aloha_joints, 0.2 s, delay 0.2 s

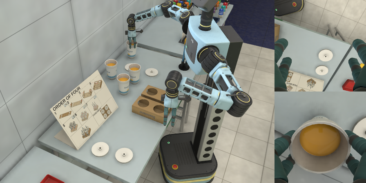R joints 57 79 -81 61 -84 66 70, 396 -619 129, 0 0 -100, -1 100 0, 70, tips 19 -43 131, 19 42 130, -19 44 130, -19 -44 130. L joints 122 104 -109 130 -88 104 103, 319 398 336, 0 0 -100, 25 97 0, 104, tips 19 60 131, 19 -60 131, -19 -60 131, -19 60 131. Torso joints 843. Base. Camera 602 1322 1325, -10 -74 -66, -99 13 0
[2.134, 1.813, -1.909, 2.263, -1.536, 1.811, 1.791, 0.93, 0.019, 0.060, 0.131, 0.019, -0.060, 0.131, -0.019, -0.060, 0.131, -0.019, 0.060, 0.131, 0.993, 1.378, -1.421, 1.073, -1.460, 1.149, 1.225, 0.62, 0.019, -0.043, 0.131, 0.019, 0.042, 0.130, -0.019, 0.044, 0.130, -0.019, -0.044, 0.130, 0.843, 0.000, 0.000, 0.000]

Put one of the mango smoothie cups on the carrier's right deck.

[2.133, 1.816, -1.908, 2.263, -1.537, 1.812, 1.789, 0.93, 0.019, 0.060, 0.131, 0.019, -0.060, 0.131, -0.019, -0.060, 0.131, -0.019, 0.060, 0.131, 1.087, 1.488, -1.354, 1.252, -1.525, 1.303, 1.261, 0.48, 0.019, -0.038, 0.131, 0.019, 0.032, 0.130, -0.019, 0.032, 0.130, -0.019, -0.031, 0.130, 0.843, 0.000, 0.000, 0.000]
